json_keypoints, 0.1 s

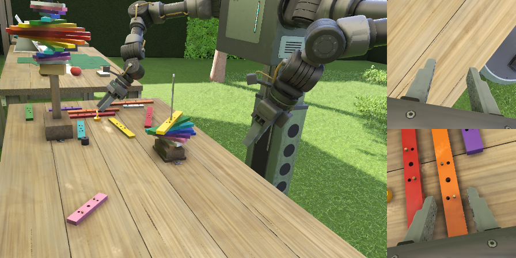R 587 -286 22, 67 1 -75, 1 -100 0, 42. L 333 394 134, 19 -37 -91, -89 -45 0, 42. Base. Camera 817 972 427, -44 -82 -36, -89 44 9
{"right": {"points": [507.2, -286.5, 111.3, 586.8, -254.8, 21.7, 587.2, -316.9, 21.6]}, "left": {"points": [309.9, 438.5, 242.6, 305.5, 379.8, 133.5, 361.0, 408.1, 133.8]}, "base": [0.0, 0.0, 0.000]}

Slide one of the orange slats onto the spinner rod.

{"right": {"points": [507.6, -286.5, 108.6, 587.3, -254.8, 19.1, 587.7, -317.0, 19.0]}, "left": {"points": [310.0, 438.8, 242.4, 305.5, 380.0, 133.3, 361.1, 408.3, 133.6]}}
